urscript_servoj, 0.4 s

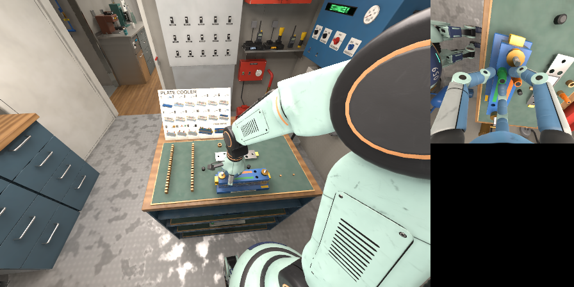R joints -18 12 129 -2 35 36, 345 110 118, 0 0 -100, 96 -28 0, 28, tips 0 -22 146, 19 11 147, -19 11 147. Torso joints 321. Base. Head -5 49. Camera 46 204 680, 66 -5 -75, -8 -100 0
servoj([-0.3094, 0.2029, 2.2533, -0.0351, 0.6166, 0.6261])
rq_move(205)
set_thumb([0.000, -0.022, 0.146])
set_index([0.019, 0.011, 0.147])
set_middle([-0.019, 0.011, 0.147])
set_torso([0.321])
set_base([0.000, 0.000, 0.0000])
set_head([-0.0797, 0.8490])

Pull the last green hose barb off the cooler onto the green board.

servoj([-0.3096, 0.2024, 2.2551, -0.0352, 0.6142, 0.6260])
rq_move(224)
set_thumb([0.000, -0.017, 0.146])
set_index([0.014, 0.008, 0.147])
set_middle([-0.015, 0.008, 0.147])
